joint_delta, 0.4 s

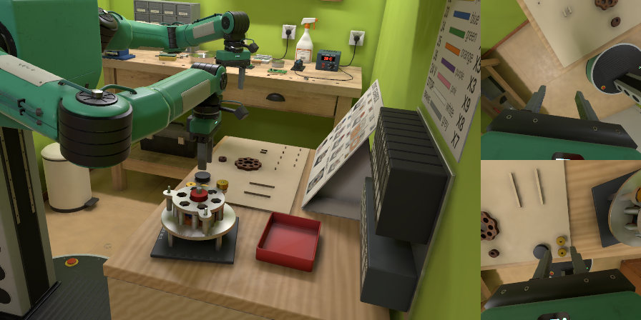R joints 81 22 -87 105 -98 92 -96, 511 -13 95, 0 0 -100, -1 -100 0, 37. L joints 54 75 -41 117 88 -106 -7, 470 429 184, 0 0 -100, -70 -71 0, 60. Torso joints 593. Camera 766 -878 503, -17 90 -41, 98 21 6

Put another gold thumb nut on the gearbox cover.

R474502481494470474490500
